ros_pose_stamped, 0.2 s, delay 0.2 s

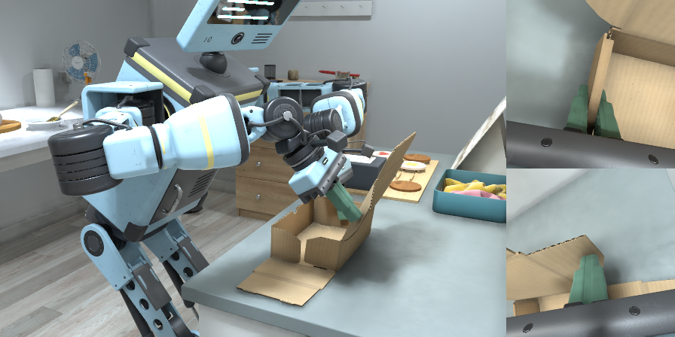R 577 -291 142, 59 24 -77, -5 -94 -33, 0. L 491 -27 39, 29 -2 -96, -5 -100 0, 9. Base. Camera 780 -1100 447, -42 87 -27, 90 44 1
right_pose: {position: {x: 0.5768, y: -0.2912, z: 0.1422}, orientation: {x: -0.938, y: 0.076, z: -0.301, w: 0.153}}
right_gripper: {position: 0.0000}
left_pose: {position: {x: 0.4907, y: -0.0274, z: 0.0390}, orientation: {x: 0.989, y: -0.027, z: 0.148, w: 0.006}}
left_gripper: {position: 0.0086}
base: {forward: 0.0000, left: 0.0000, turn_left: 0.000}

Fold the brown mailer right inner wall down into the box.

right_pose: {position: {x: 0.5316, y: -0.3031, z: 0.1456}, orientation: {x: -0.946, y: 0.073, z: -0.267, w: 0.166}}
right_gripper: {position: 0.0003}
left_pose: {position: {x: 0.4906, y: -0.0274, z: 0.0340}, orientation: {x: 0.989, y: -0.030, z: 0.147, w: 0.007}}
left_gripper: {position: 0.0000}
